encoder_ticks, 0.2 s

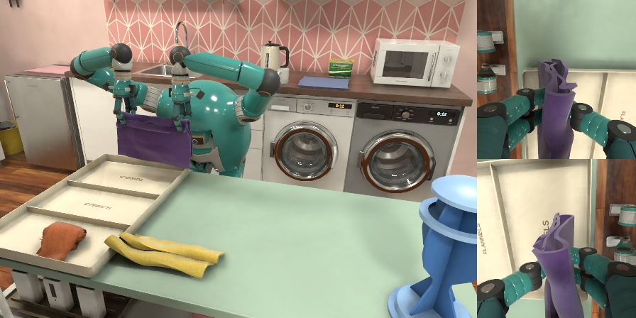R joints 157 72 -83 106 -61 100 70, 458 -144 1011, 12 0 -99, -99 0 -12, 7, tips 0 -11 143, 12 11 145, -12 13 146. L joints 153 61 -77 101 -62 101 77, 460 79 1010, 11 0 -99, 99 0 11, 5, tips 0 11 144, 12 -11 145, -12 -11 145. Torso joints 280. Base. Camera 1519 588 1408, -88 -25 -41, -28 96 1
3829,2862,1100,3254,1360,3187,2845,7,0,-11,143,12,11,145,-12,13,146,3787,2737,1169,3196,1339,3198,2920,5,0,11,144,12,-11,145,-12,-11,145,280,0,0,2048

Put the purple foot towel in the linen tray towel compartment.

3830,2861,1100,3254,1359,3187,2848,0,0,10,132,12,-4,138,-12,-5,138,3787,2739,1169,3197,1339,3198,2919,0,0,-10,132,12,4,138,-12,5,138,280,-3,-22,2047
